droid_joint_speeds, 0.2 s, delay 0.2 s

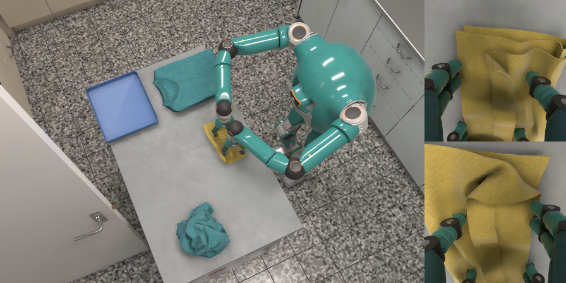R joints 94 40 -72 88 -94 87 66, 504 -62 24, -2 0 -100, -100 -1 2, 77, tips 0 -44 151, 12 49 152, -12 50 151. L joints 92 37 -68 86 -97 91 68, 502 44 24, -2 -1 -100, 100 0 -2, 77, tips 0 46 151, 12 -48 152, -12 -50 152. Torso joints 449. Base. Camera 888 680 1794, -16 -37 -92, -91 41 -1

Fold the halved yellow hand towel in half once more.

[-0.03, 0.07, 0.00, 0.28, -0.04, -0.01, 0.20, 0.00, 0.000, -0.034, -0.023, 0.000, -0.028, 0.009, 0.000, -0.021, 0.003, -0.02, 0.06, -0.02, 0.28, -0.05, 0.02, 0.22, 0.00, 0.000, 0.028, -0.017, 0.000, 0.019, 0.010, 0.000, 0.024, 0.009, 0.001, 0.000, 0.000, 0.00]
